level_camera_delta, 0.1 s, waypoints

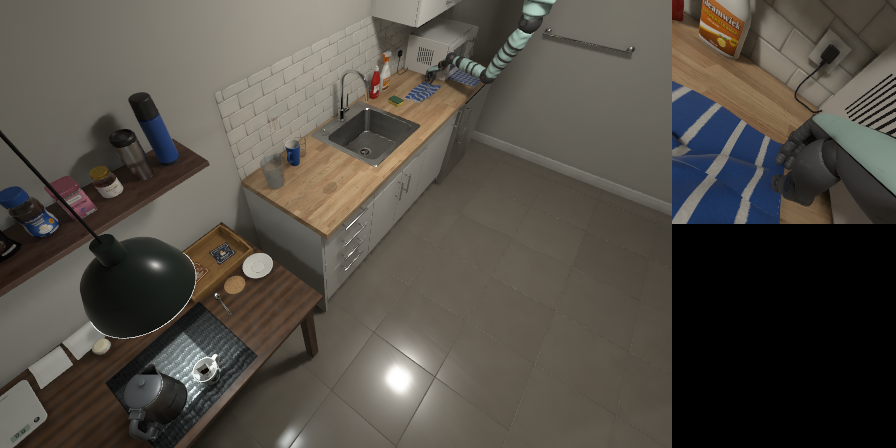R 697 1210 2414, -2 100 2, -71 -3 70, 15, tips 15 32 124, 22 60 125, 5 63 125, -12 64 122, -32 65 110. Base. Camera 1397, -1 77 64, 100 1 0

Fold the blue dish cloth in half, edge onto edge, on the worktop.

R500481498500502500514t500493500i500508501m500506500r500505500l499505499 B500500500
